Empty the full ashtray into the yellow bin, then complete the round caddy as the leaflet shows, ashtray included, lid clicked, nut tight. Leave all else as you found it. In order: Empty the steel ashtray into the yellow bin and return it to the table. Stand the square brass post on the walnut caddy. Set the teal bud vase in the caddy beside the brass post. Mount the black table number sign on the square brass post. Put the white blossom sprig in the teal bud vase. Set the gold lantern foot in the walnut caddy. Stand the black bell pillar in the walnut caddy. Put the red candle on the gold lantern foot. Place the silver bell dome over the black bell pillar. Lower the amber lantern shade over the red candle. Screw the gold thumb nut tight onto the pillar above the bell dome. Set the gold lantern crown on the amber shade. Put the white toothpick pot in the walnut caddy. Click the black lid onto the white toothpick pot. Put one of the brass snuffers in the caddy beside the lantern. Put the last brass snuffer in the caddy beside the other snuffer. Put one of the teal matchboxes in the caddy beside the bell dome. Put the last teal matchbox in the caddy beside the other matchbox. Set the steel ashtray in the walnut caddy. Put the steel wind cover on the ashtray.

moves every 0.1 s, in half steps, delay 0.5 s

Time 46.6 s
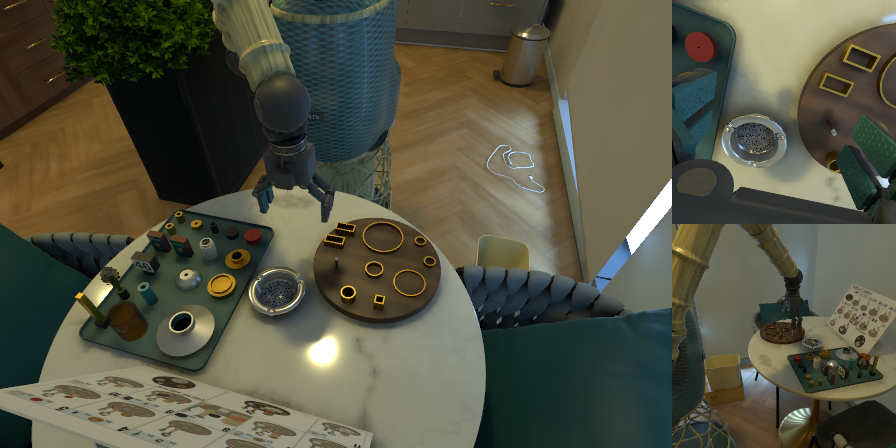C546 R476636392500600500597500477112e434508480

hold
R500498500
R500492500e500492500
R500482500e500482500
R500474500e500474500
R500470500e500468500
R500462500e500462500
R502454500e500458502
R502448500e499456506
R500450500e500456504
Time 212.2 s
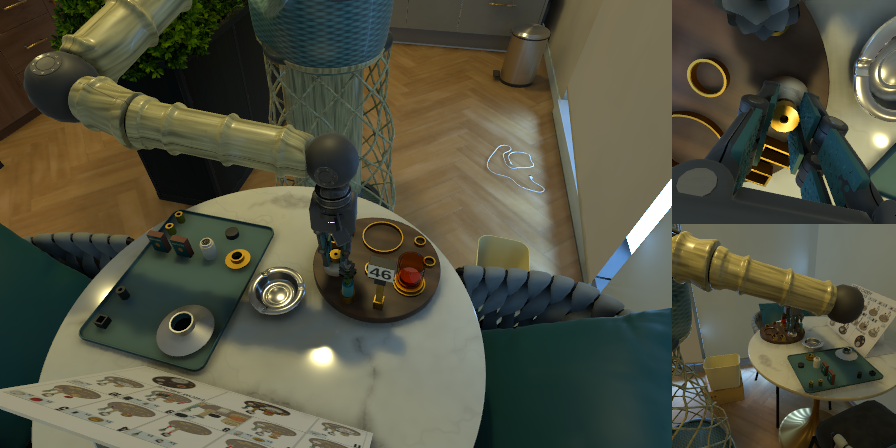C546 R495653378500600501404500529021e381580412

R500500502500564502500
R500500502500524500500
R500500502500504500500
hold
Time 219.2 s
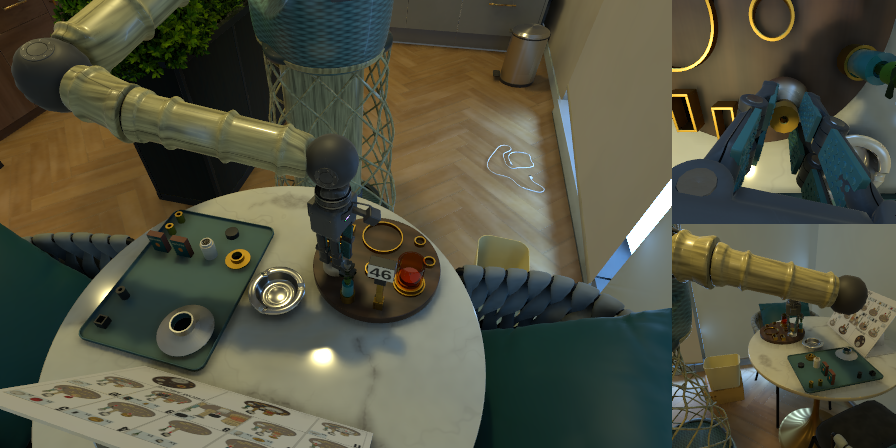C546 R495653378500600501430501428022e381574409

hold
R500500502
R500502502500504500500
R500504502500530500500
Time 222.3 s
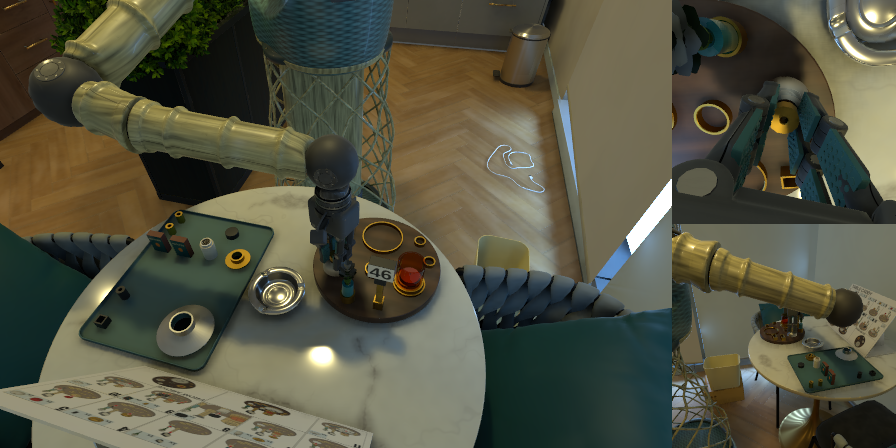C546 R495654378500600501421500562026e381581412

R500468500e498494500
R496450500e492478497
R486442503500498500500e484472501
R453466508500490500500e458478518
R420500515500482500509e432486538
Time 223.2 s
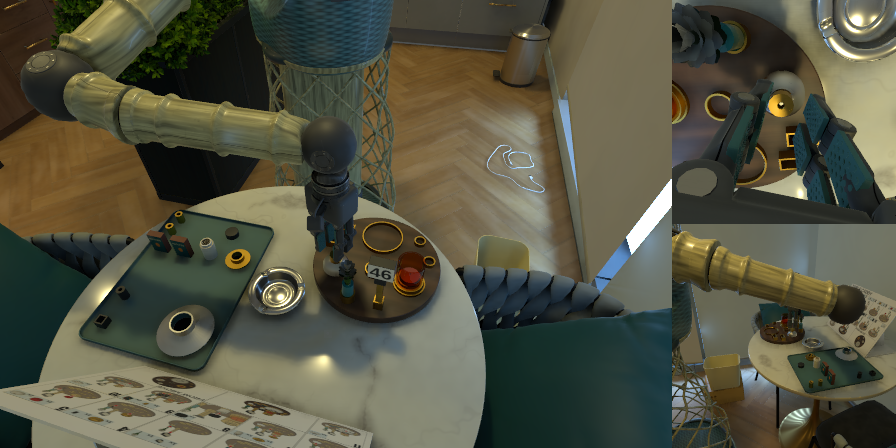C546 R493643378501600501420500560032e376577414

R404532517500480500500e432488560
R404532517500480502500
R412530516500484502500
R426524513500486500500
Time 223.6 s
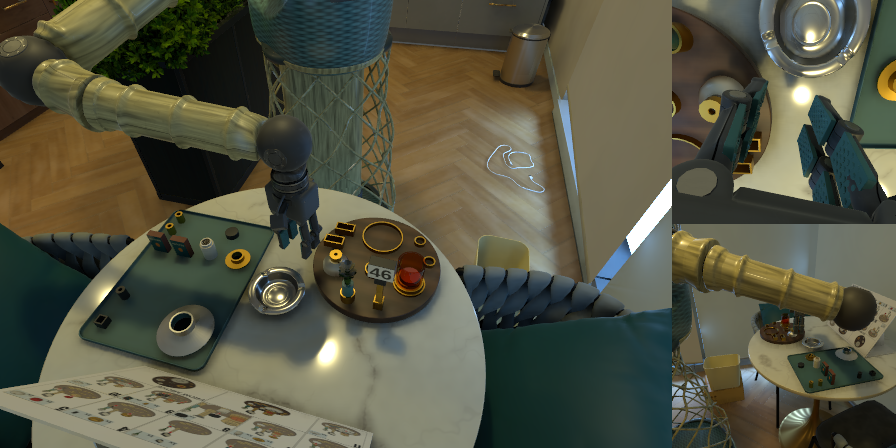C546 R475647382500600501413500549041e363575422

R447516509500488500500
R465510507500492500500
R486506503
R498502502
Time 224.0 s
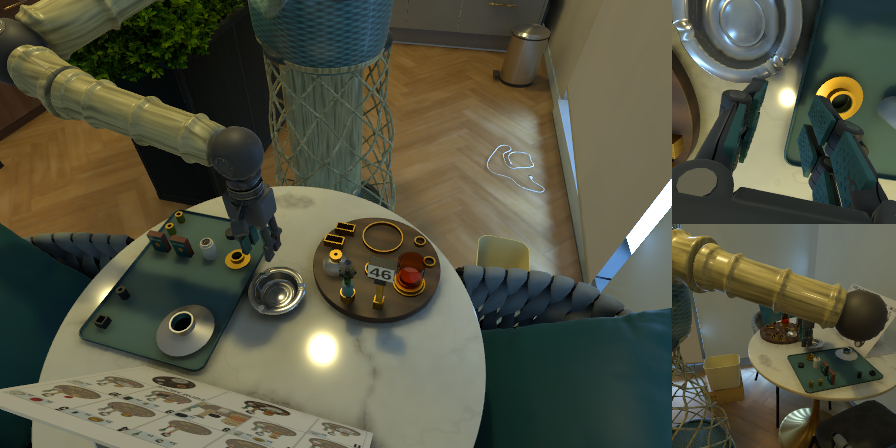C546 R454654385500600501407500535041e348572435

hold
R502498500
hold
hold
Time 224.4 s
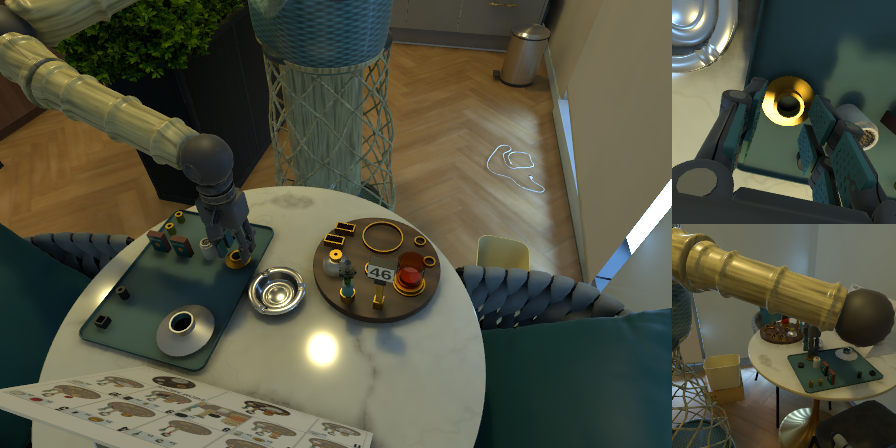C546 R441658388500600501404500527041e340568443

R504498500
R504498500
hold
hold
R502510498
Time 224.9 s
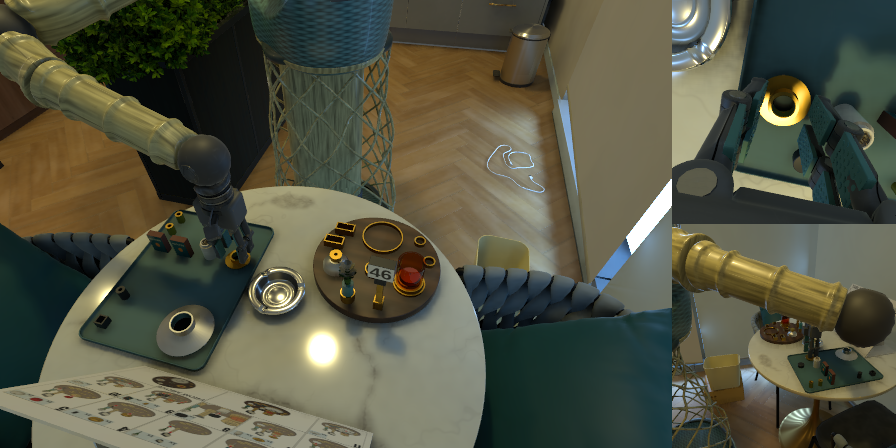C546 R441659388500600501404500527041e340568443

R502520498
R500524500
R500520500
R500510502
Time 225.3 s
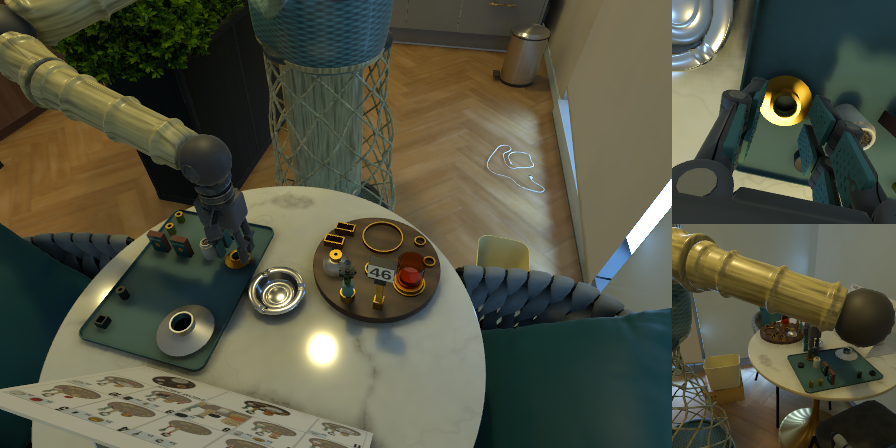C546 R441659388500600501404500527041e340568443

hold
R500500502500500500481
hold
hold
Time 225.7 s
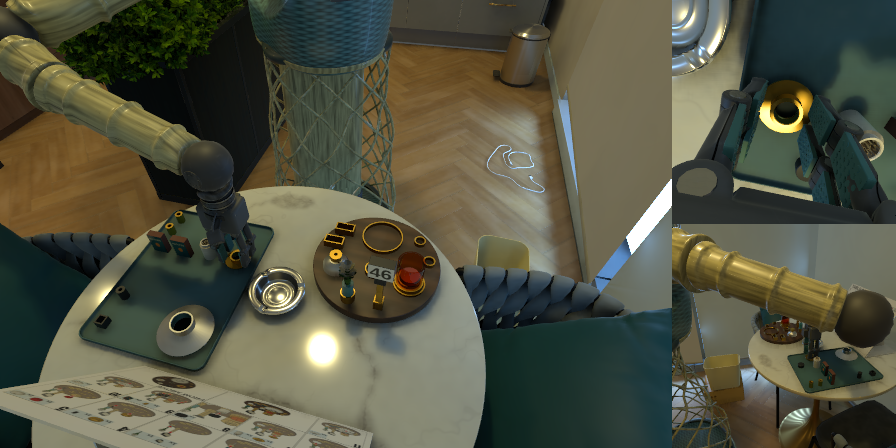C546 R441663387500600501404500527041e341570442

hold
hold
hold
R502498500500498500490
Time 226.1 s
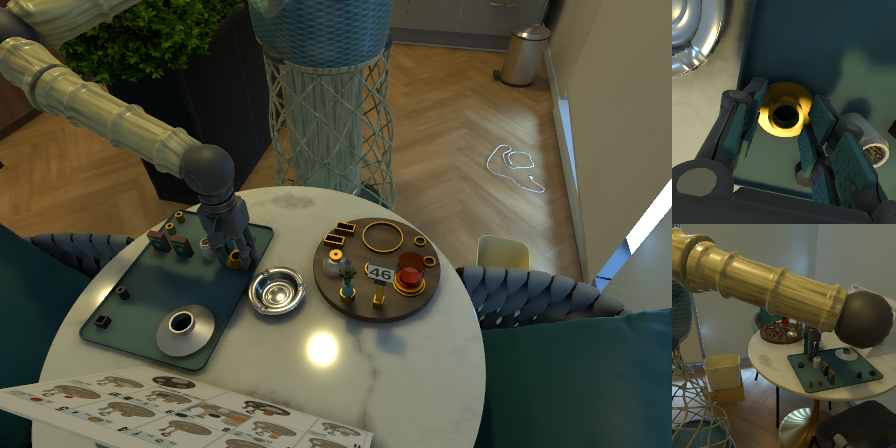C546 R441663388500600501404500527034e341570443

R502486500e498502504
R502470500500500500500
R502448500
R508426497
R525416494
R541416492500498500500e518490476
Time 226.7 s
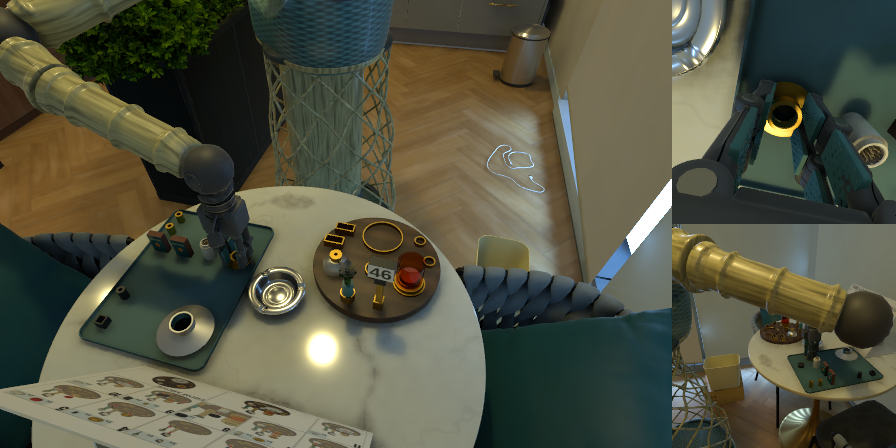C546 R441663388500600501404500527027e341570443

R564428486500496500500
R582448481500496500500
R592470478500496502500
R598488479500494502500
